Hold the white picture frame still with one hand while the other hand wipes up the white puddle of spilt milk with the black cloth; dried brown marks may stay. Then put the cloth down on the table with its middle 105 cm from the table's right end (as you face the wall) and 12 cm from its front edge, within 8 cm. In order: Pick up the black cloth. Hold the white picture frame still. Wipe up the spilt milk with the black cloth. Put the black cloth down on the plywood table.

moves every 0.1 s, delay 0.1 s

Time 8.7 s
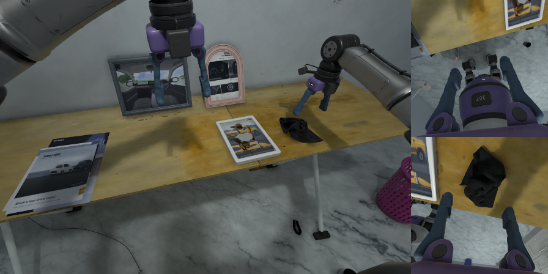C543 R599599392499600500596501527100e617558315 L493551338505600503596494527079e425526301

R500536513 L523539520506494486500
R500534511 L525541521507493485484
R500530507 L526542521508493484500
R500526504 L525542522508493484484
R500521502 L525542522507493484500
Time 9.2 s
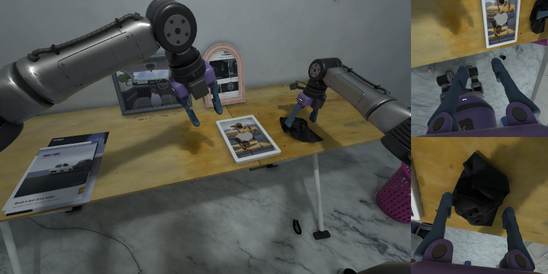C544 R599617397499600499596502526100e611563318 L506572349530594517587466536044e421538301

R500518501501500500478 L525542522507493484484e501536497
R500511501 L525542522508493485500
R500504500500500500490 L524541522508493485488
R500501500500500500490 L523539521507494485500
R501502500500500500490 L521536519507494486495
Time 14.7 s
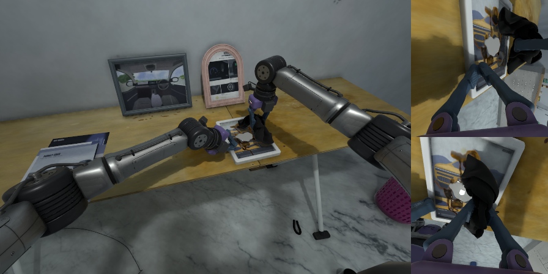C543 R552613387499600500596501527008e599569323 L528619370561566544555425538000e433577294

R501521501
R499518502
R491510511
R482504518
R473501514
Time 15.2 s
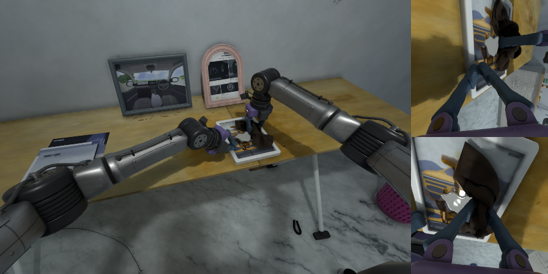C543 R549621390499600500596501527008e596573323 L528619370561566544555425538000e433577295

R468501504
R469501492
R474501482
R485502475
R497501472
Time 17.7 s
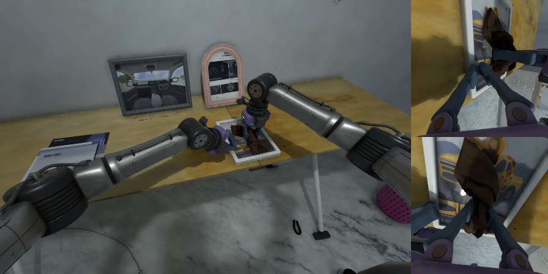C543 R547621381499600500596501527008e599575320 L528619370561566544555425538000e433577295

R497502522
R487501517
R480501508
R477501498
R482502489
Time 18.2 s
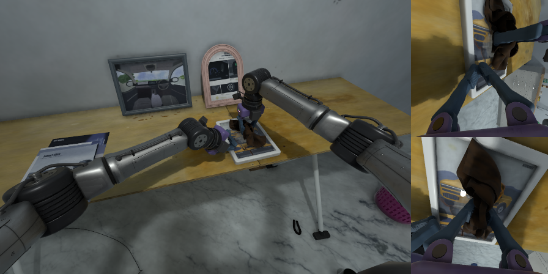C543 R542621388499600500596501527008e591573325 L528619370561566544555425538000e433577294

R491502484
R502501484
R510501488
R515502495
R516502502
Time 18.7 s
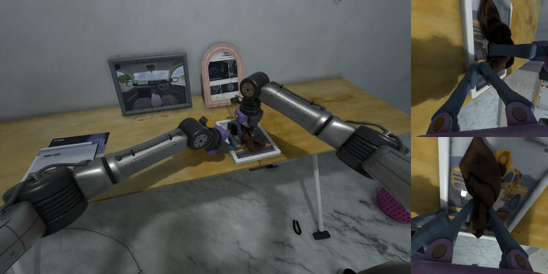C543 R541621381499600500596501527008e594576322 L528619370561566544555425538000e433577294

R512501509
R507501513
R499502512
R492501508
R489501503
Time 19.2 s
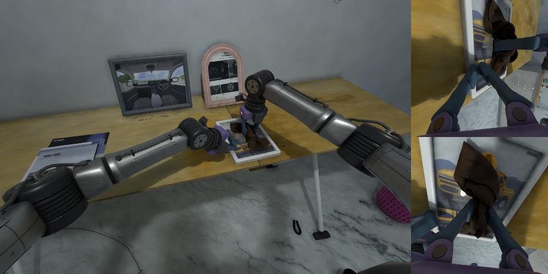C543 R545621386499600500596501527008e594574323 L528619370561566544555425538000e433577294

R490502499
R494502495
R498500493
R502489497
R503476501
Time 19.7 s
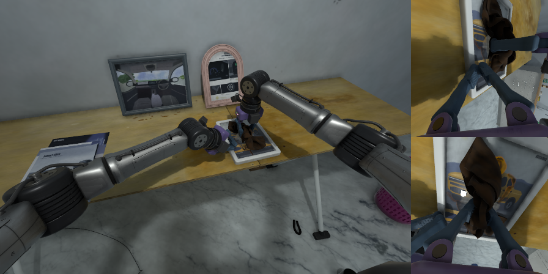C543 R541621384499600500596501527008e593575323 L528619370561566544555425538000e433577294

R502463507e500481509
R500457511
R498457514
R497461515
R497470512
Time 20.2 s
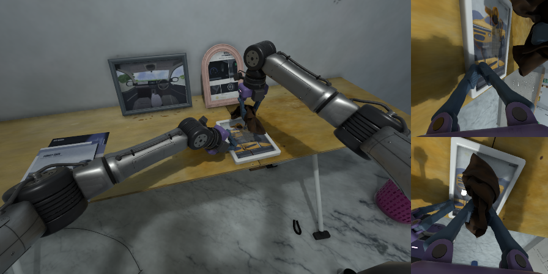C543 R542599389499600500596501527008e591566328 L528619370561566544555425538000e433577294

R498481508e494484506
R499491504
R500498502
hold
hold
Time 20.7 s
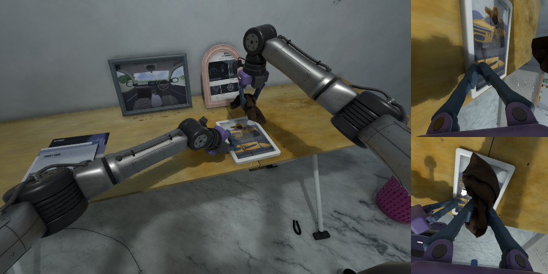C543 R541592391499600500596501527008e588559330 L528619370561566544554425538000e433577294

hold
hold
hold
hold
hold
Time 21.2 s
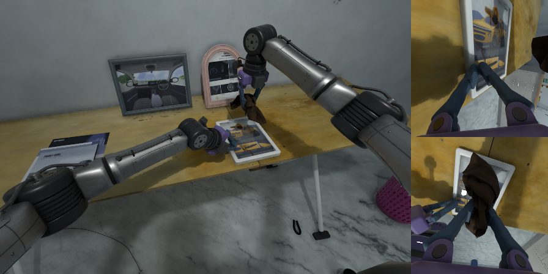C543 R541592391499600500596501527008e588560330 L528619370561566544555425538000e433577294

hold
hold
hold
hold
hold
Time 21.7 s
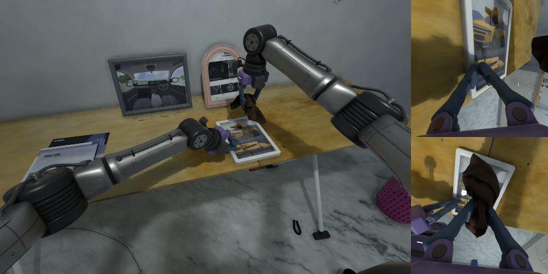C543 R541592391499600500596501527008e588560330 L528619370561566544555425538000e433577294

hold
hold
hold
hold
L499497500
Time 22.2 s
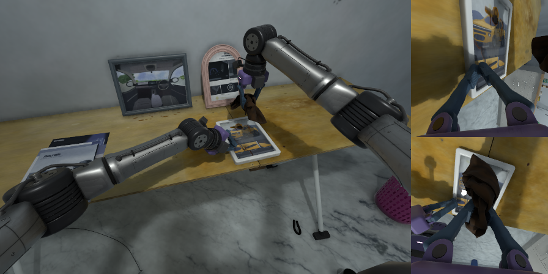C543 R541592391499600500596501527008e588560330 L528619370561566544555425538000e433577294

R499501500 L499486500
R491501496 L495470499e488485507
R480502490e495500502 L487464495499501501515
R469505486 L474471488498502502500
R462506483e487497504 L463480483498503503527
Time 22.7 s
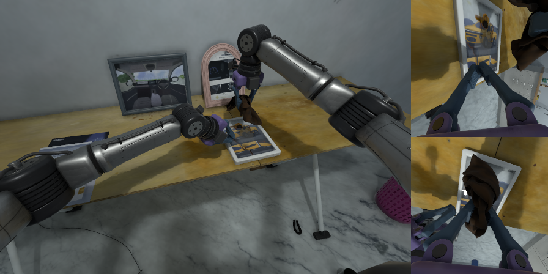C544 R535592388499600500596501527008e587559330 L524606368560568542556427538000e428571296

R456508479 L456487480498503504500
R455507479e479502504 L455490479497503504520
R455507478 L456492479497503504500
R455506479 L456491480497503504512e462490485
R455507478 L456490480497503504500
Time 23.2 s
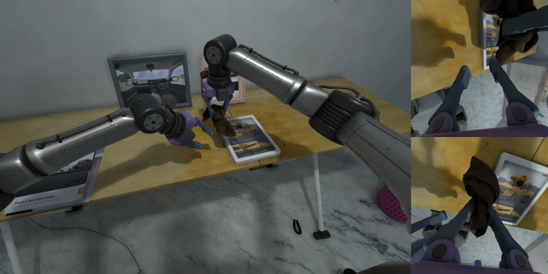C544 R511596377499600500596501527008e576560332 L500600357557574537563432538043e406567291

R455509478 L456491480497503504512
R456513479 L455492480497503504500
R459519481 L455491480497504504512e466488477
R470530486 L455492480497504504500
R483538492 L455493480497503504511
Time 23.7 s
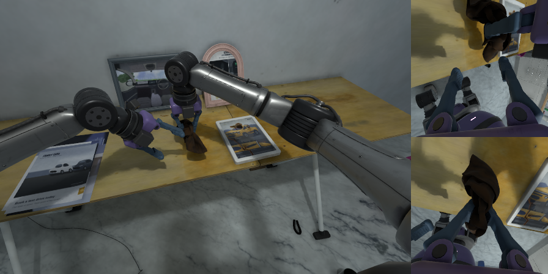C544 R487604366499600500596501527008e559564332 L476594346553579530570439538075e386561280

R493537496 L455492480497503504500
R498531499 L455491481498503504510
R500524501 L459492482498503503500e478488473
R500518500 L464494484497502503504
R500509500 L472496488498502503500
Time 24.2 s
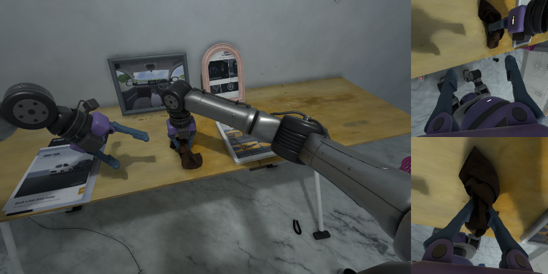C544 R484621365499600500596501527008e555572328 L452590335549584525575445536100e372556264

L481496492
L490498496
L497500499499500500500
hold
hold
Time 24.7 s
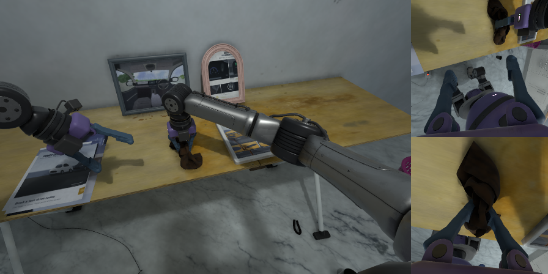C544 R484623364499600500596501527008e555573328 L445589332548585523577447536100e368554258

hold
hold
R500500500500500500540
R500500500500500500540
R500500500500500500540
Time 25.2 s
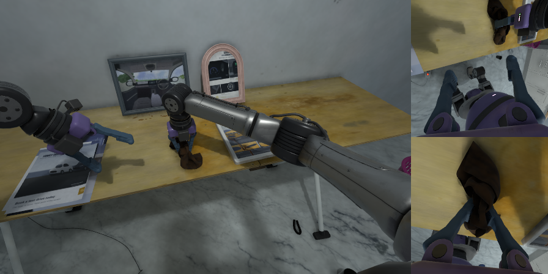C544 R484623364499600500596501527019e555573328 L445589332548585522577447536100e368554258

R500500500500500500531
hold
hold
R500495500
R500486500
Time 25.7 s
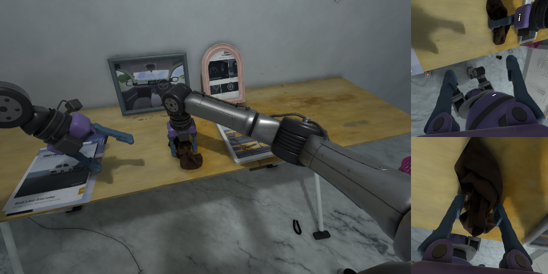C544 R484622364499600500596501527060e555573328 L446589332548585522577447536100e368554258

R501474499e503487506
R503463497
R506457493500500500518
R509457486e513481507
R512461481499500500534e519474509
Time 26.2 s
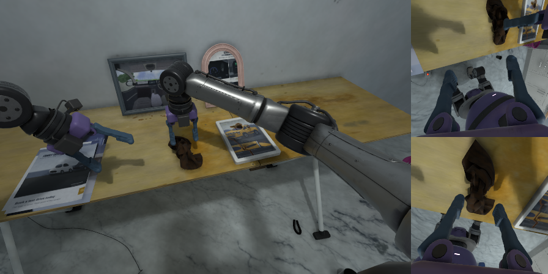C544 R486605362498600500596502527060e558567331 L446589332548585522577447536100e368554258

R514466479e522471509
R513474482499500499526e519473506
R510481487e514477504
R506489492
R502496497e503493501
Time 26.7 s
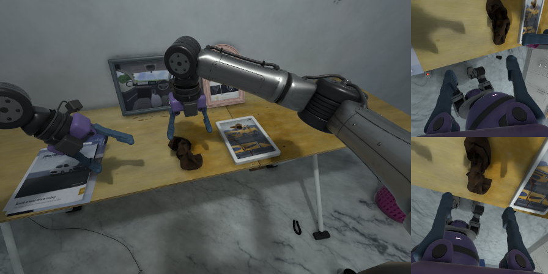C543 R492590353499600500596501527100e568553335 L445589332548585522577447536100e368554258

hold
R500500500
hold
hold
hold
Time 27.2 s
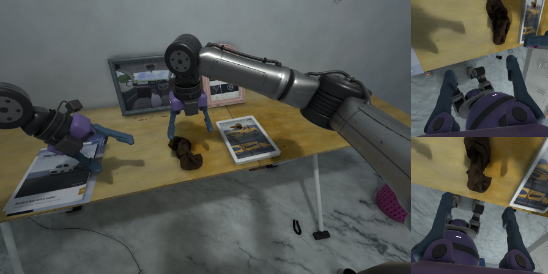C544 R493589353499600500596501527100e569551335 L445589332548585522577447536100e368554258

R499500500
hold
hold
hold
hold
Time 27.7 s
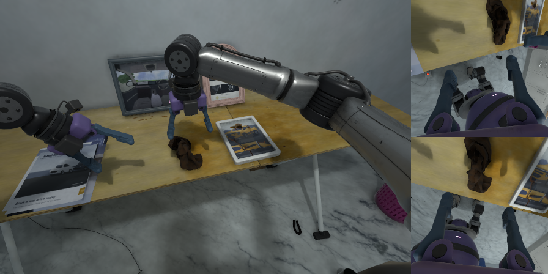C544 R492589353499600500596501527100e568551335 L445589332548585522577447536100e368554258

hold
hold
hold
hold
hold
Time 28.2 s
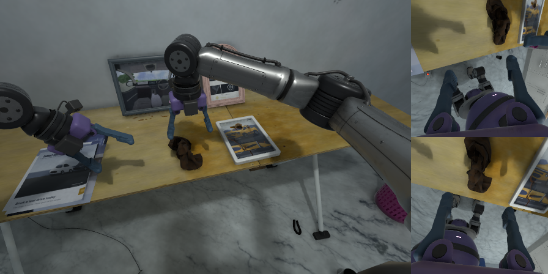C544 R492589353499600500596501527100e568551335 L445589332548585522577447536100e368554258

hold
hold
hold
hold
hold
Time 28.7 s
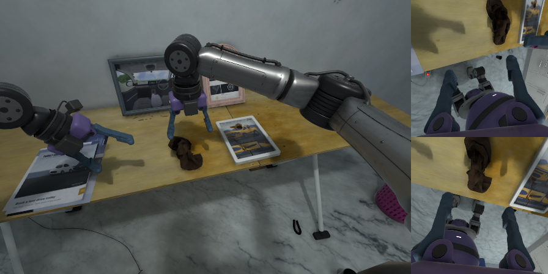C544 R492589353499600500596501527100e568551335 L445589332548585522577447536100e368554258

hold
hold
hold
hold
hold
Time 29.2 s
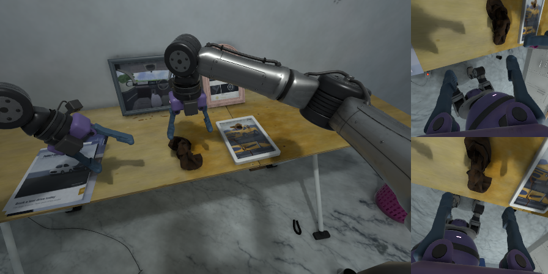C544 R492589353499600500596501527100e568551335 L445589332548585522577447536100e368554258

done
